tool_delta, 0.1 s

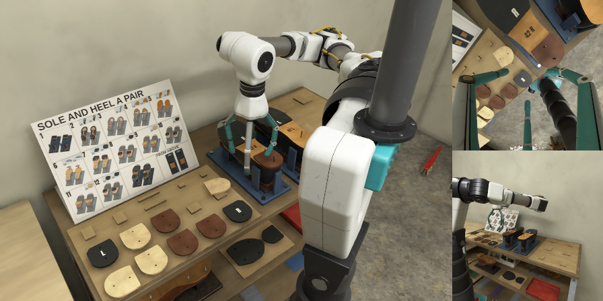R 60 645 779, 0 100 0, 79 0 -61, 96, tips 0 -54 200, 47 27 199, -47 27 200. Base. Camera 823, 0 62 78, 100 0 0

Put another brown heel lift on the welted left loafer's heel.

R433488516500500471501t500500500i500500500m500500500 B500500500
